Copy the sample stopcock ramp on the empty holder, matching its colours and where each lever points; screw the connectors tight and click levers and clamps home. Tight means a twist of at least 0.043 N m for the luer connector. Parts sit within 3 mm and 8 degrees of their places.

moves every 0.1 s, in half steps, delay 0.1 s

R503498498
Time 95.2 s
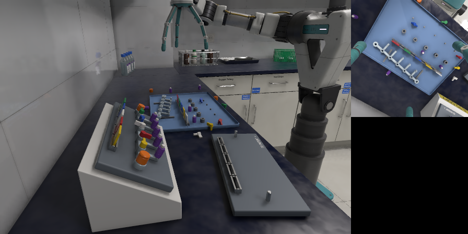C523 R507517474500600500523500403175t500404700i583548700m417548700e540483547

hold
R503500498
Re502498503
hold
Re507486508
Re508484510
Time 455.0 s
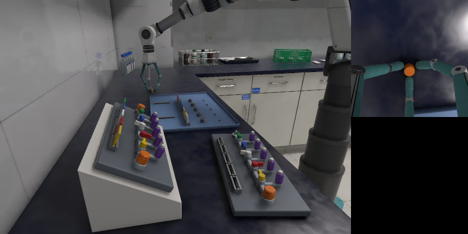C523 R465579540500600500587500451024t500482699i516510699m484509699e547466542

Rt500501500i500499500m501500500
Rt500508497i490494496m510494496
Rt500515494i481489492m520489492
R506492499t500521492i474485488m526485488
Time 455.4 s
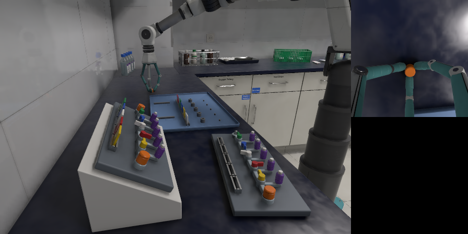C523 R465579540500600500587500451015t500487698i513507699m488507699e547466542

R506478499t500523491i471483486m529483486
R506462499i470483486m529483486
R506452499
R506450499t500521492i471484487m528483487
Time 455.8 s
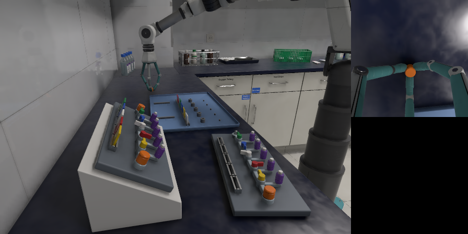C523 R465576540500600500587500451013t500488698i512507698m489507698e548465544

R504462500i472484487m527483487
R503476498
Rt500520493i473485488m526484488
hold
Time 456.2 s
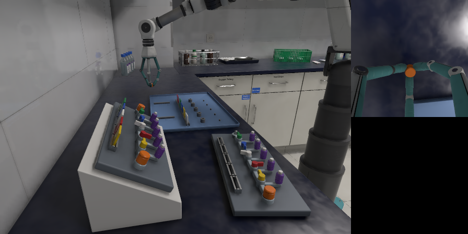C523 R465571540500600500587500451013t500488698i512507698m489507698e550464545

hold
Rt500518493i475485488m526485488
Ri476485489m525486489
R505496497t500517494m524486489
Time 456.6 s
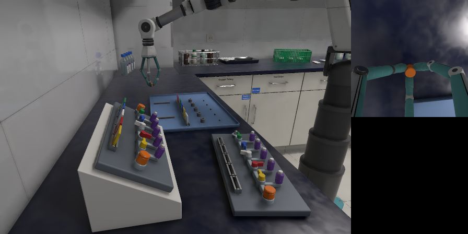C523 R465571540500600500587500451013t500488698i512507698m488507699e550464545

R507496496
Rm524486489
Ri476486489
hold
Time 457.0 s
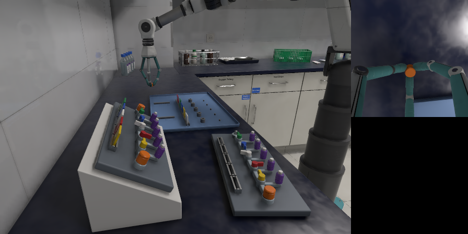C523 R465571540500600500587500451013t500488698i512507698m489507699e550464545

hold
R517486477500496500500
R530474451500490500500
R549462415500482500500
R564456389500476500500
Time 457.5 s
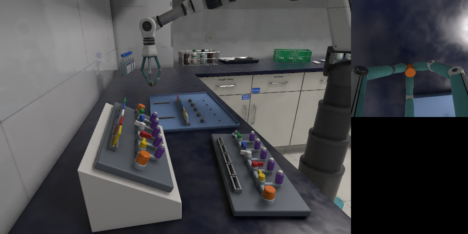C523 R468568535500600500589500454013t500488698i512507698m489507699e552463547

R577458368500472500500e528490526
R584464355500470500500e521494518
R586472347500468500500e509500509
R588478346500468500500e499502498
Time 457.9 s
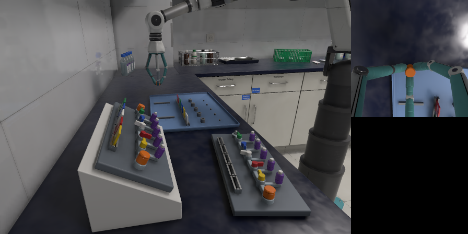C523 R480563514500600500595500468013t500488698i512507698m489507699e557461551

R589484343500468500500e487504489
R591488342500468500500
R591490342500468500500
R589490343500468500500
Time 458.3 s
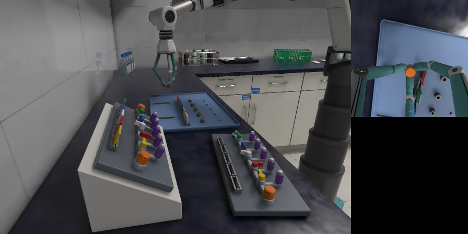C523 R493561489499600500599501485013t500488698i512507698m489507699e555462549

R589492343500468500500
R589490343499468498500
R589492343499468498500
R591490342500468500500
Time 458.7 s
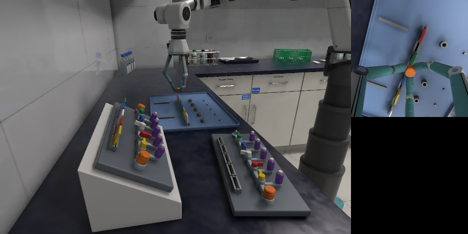C523 R506560465499600500600501502013t500488698i512507698m489507699e546464541

R592492344500468500500
R591490342500468500500e426520397
R590492345500468500500e428514387
R589492343500468500500
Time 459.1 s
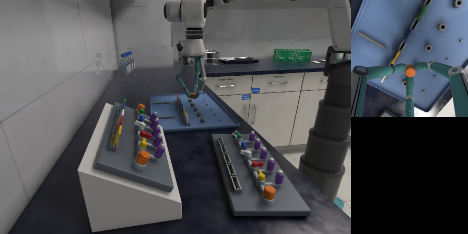C523 R519559441499600501598501519013t500488698i512507698m489507699e535467526

R590492345500468500500
R590494345500468500500
R589498343500468500500
R588502346500470500500e461518336
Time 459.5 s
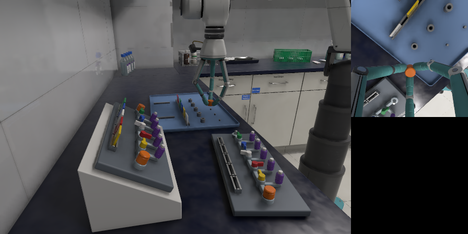C523 R532559417499600501593501536013t500488698i512507698m489507699e525470503

R583512358500472500500
R572520378500476500500
R554534413498482501500
R534544447498488501500
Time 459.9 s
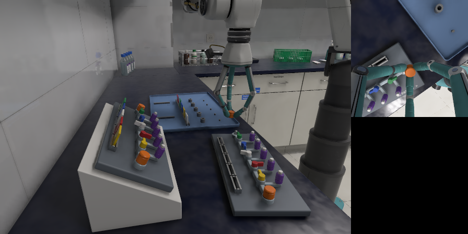C523 R544562397499600502588501548013t500488698i512507698m489507699e521473480

R518536474
R509522491t500516494i475487489m524485488
hold
hold
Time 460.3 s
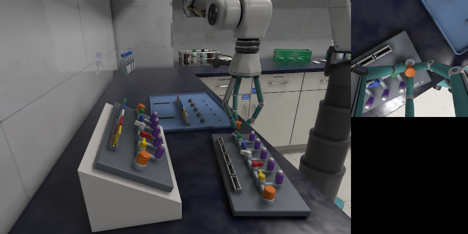C523 R545567393498600501586501551013t500488698i512507698m488507698e521475476

hold
Rt500517494m526485488
Ri475486489
hold
hold
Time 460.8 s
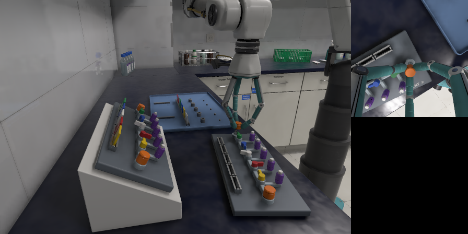C523 R546567393498600501586501551013t500488698i512507698m489507699e521476476

R503500501
hold
Rm525485488
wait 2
R500498500503500498500
R497500499506500494500
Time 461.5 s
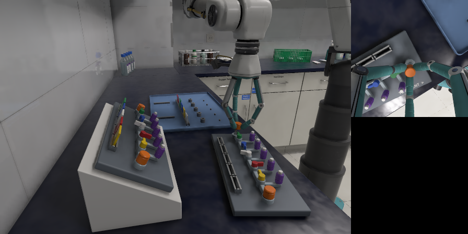C523 R545567394498600501586501551013t500488698i512507698m488507699e521476476

R496502500509500491500
R497504499509500491500
R498506501508500493500
R500506500
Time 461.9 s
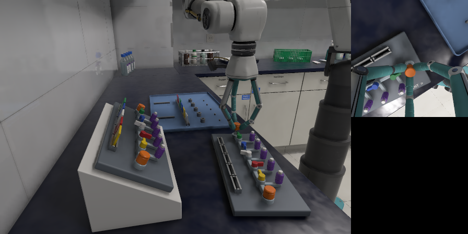C523 R545568394503600505586495551013t500488698i512507698m488507699e521476474

R500506500
R503504501
R503504501t500516495i476486489
R503506501
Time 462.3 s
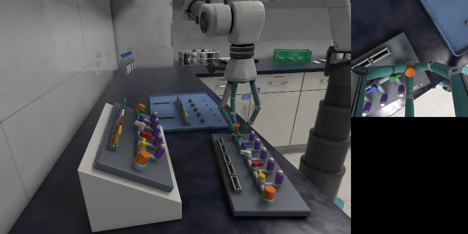C523 R545569394504600506586494551013t500488698i512507698m489507698e522477474

R502508499
R502510499i477487490m523486489
R502510499t500515495
R503512501i478488491m522487490
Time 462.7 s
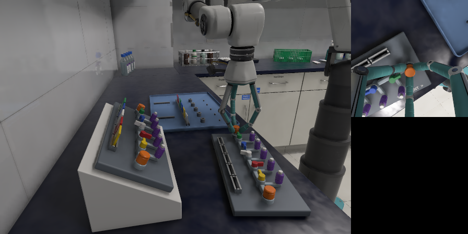C523 R545571394504600506586494551013t500488698i512507698m488507698e522478473

R503512501t500514495i479488491m521487490
R503512501
R502508499t500513496i480489492m521488491
Rt500514496i479488491m521487491
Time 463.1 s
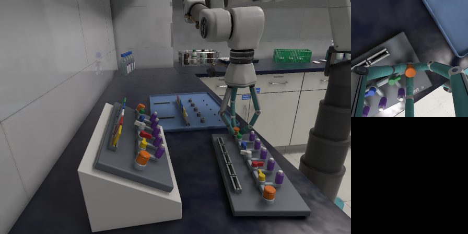C523 R545572394504600506586494550014t500488698i512507698m489507698e522478473

Rt500514495i478487490m522486490
hold
Rt500513496i479487491m521487491
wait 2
R503502501
R503498501t500509497i484491494m515490494
Rt500503499i495497498m505497498
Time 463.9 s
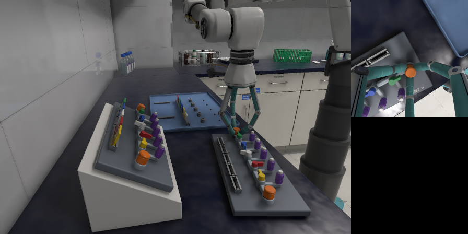C523 R545572394504600506586494550014t500488698i512507699m489507698e522479473

Rt500499500i501500500m499500500
R503498501t500499500i501500500m499500500
R503498501t500498500i501500500m499500500
Rt500498500i502501500m499501500
Rt500495500i504502500m497502500
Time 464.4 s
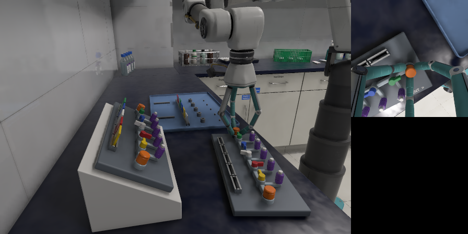C523 R545572394504600506586494550019t500486698i515509699m486509699e522478473

Rt500494500m496502500
Rt500495500
Rt500497501
Rt500499501
hold
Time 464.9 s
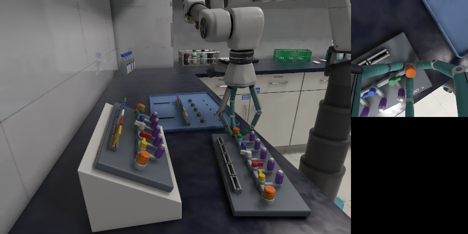C523 R545572394504600506586494550029t500479699i518510699m482511699e522478473

hold
R496480509500502500500
R486464524498506501500t500503500i498499500m501499500
R465454552498512501500t500504499i496498499m504497499
R443458582497518504500t500514495i483490494m517490494
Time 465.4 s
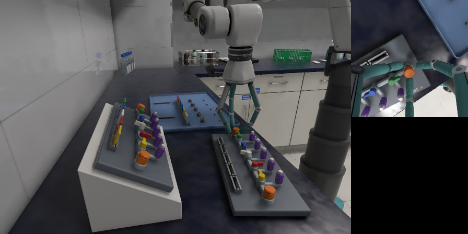C523 R543568397504600506587494548028t500481699i516510699m480512700e521477477

R423468609497524504500t500517494i479488492m525486491e509468632
R413480627497528504500t500514495i483490493m521488492e519468645
R411484632497530504500t500490504i511507505m490506505
R409486633496530505500m489507505
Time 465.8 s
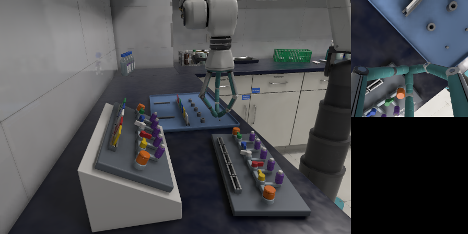C523 R530565414502600504593496536001t500492696i505502695m495503695e523472498

R410486630496530505500
R411488628495530503500t500497501
R421492617497526502500
R433498601497524502500
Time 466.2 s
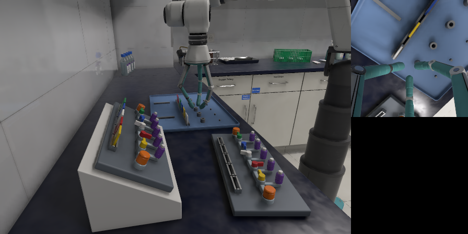C523 R515563433501600500598499521022t500482699i515509699m485509699e530469518

R451510576499516503500
R465518552499512503500
R480516530
R492510514
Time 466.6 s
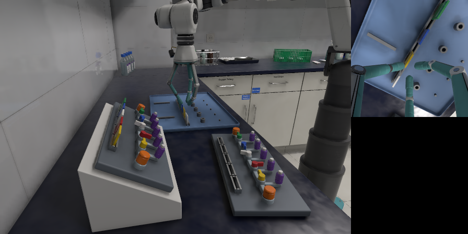C523 R508565443500600499599500514022t500482699i515509699m485509699e534468525

hold
hold
hold
R504516500
R506534499
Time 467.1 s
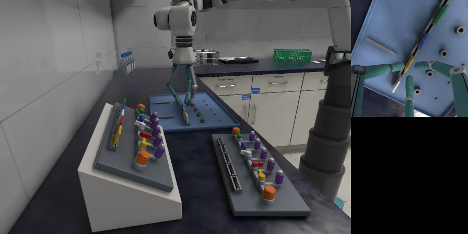C523 R508566444500600499599500513022t500482699i515509699m485509699e535468526

R506548499
R505550497
R505536497
hold
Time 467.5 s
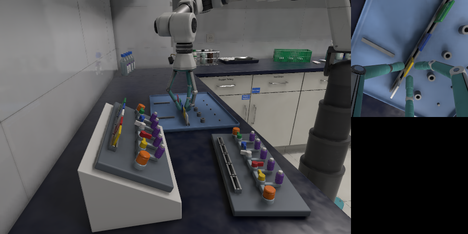C523 R508573444500600500599500513022t500482699i515509699m485509699e534470524

hold
hold
hold
Rt500504500i496498500m504498500
hold
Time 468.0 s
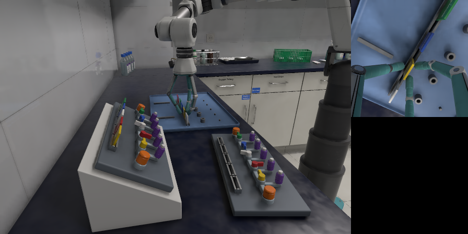C523 R508575444500600500599500513022t500482699i515509699m485509699e534470524

Rt500504500i496497500m504498500
Rt500504500i496497500m504498500
Rt500504500i496497500m504498500
Rt500504500i496498500m504497500
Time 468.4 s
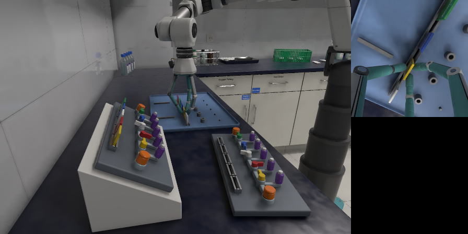C523 R508575444500600499599500513010t500488699i509505699m490506699e534470524

Rt500504500i496498500m504497500
Rt500499500i499500500m504497500
R503488501t500499500m505497500
R503474501t500507498i493495497m506496497
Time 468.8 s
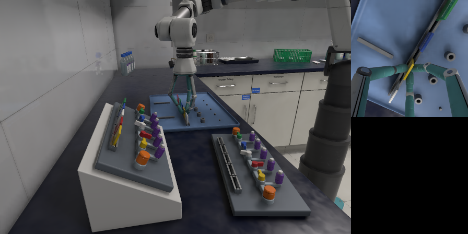C523 R508575444500600500599500513005t500489700i507504700m494504700e534470524

R504458500t500519493i480488490m518489490
R504450500t500527488i469482483m528483483
R504456500t500527487i468481481m531481481
R502470499t500526488
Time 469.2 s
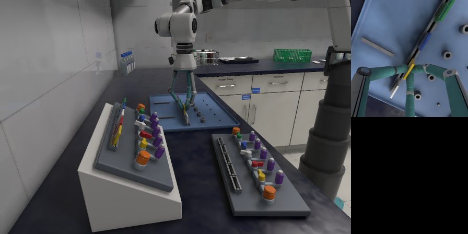C523 R508569444500600499599500513000t500493698i504504699m497504699e534469525

R502484499t500525489
hold
hold
hold
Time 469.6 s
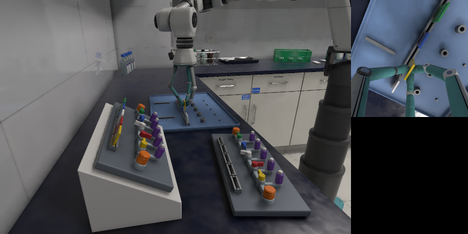C523 R508567444500600499599500513000t500493698i504504698m497504699e535469526

R508490477
R514482451497502499500
R522472412496504500500e470498446
R528470381495506498500e461502421
R533470358493506499500
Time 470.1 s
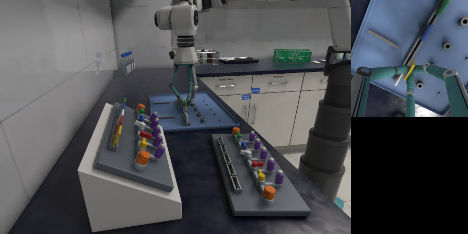C523 R510565436500600498599500512000t500493698i504504698m497504699e531469519

R537474344493506499500
R540480338492506498500
R539482336492508498500
R539484336490508499500
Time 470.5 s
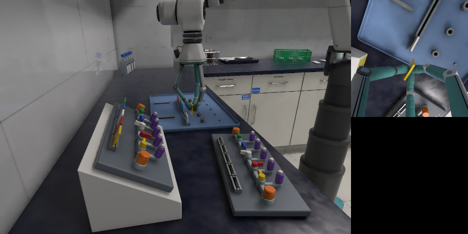C523 R515561412501600495600499509000t500493698i504504698m497504699e524471500

R541486335491508500500e478510366
R541486335491506500500
R540486333490506499500
R538488334490506499500
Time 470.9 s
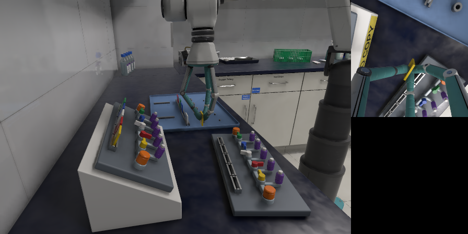C523 R521559386502600490600499505000t500493698i504504698m497504699e521473478

R538490334490508499500
R539492336490508499500
R540496338490508499500
R537510353
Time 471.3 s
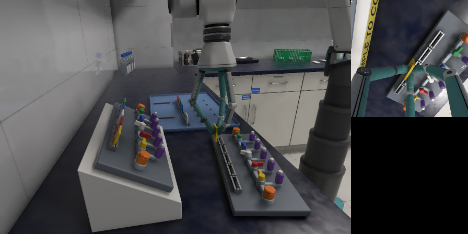C523 R526558361503599486600497501000t500493698i504504698m497504699e523475456

R533522374493506499500
R524538411
R515546446
R507536476
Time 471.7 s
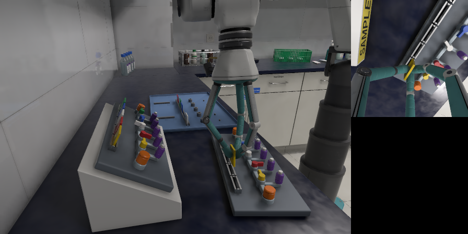C523 R531562341503599483600497498000t500493698i504504698m497504699e528479442

R504522491
hold
R504500500498500501500
hold
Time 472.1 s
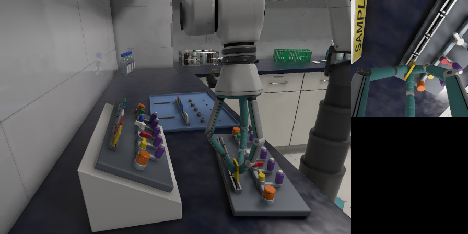C523 R531566339503598482600497498000t500493698i504504698m497504699e529480441

hold
R503504498
R505508497501500502500
R507512496
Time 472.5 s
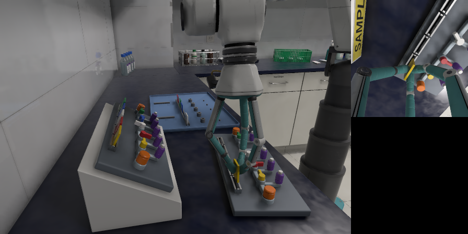C523 R531566339503598482600497498000t500493698i504504698m497504699e529481441

R505512497
R504510500
R504506503
R503502505504500500500
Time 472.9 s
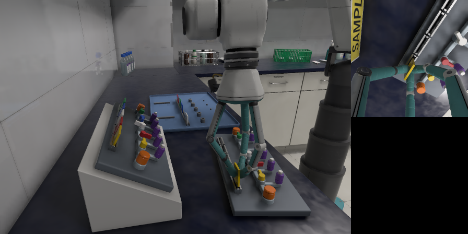C523 R531569339502598482600497498000t500493698i504504698m497504699e529481440

R504502503510502501500
R503502496521500500500
R504504491528500501500
R503506489525500500500
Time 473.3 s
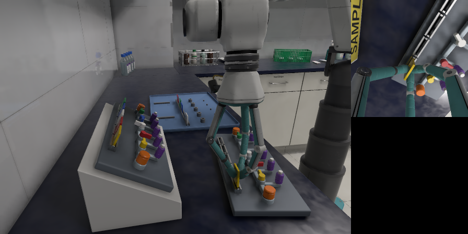C523 R531569340502599488600498498000t500493698i504504698m497504699e532481434

R505508493
R503508498505500502500
R503510501497500502500
hold
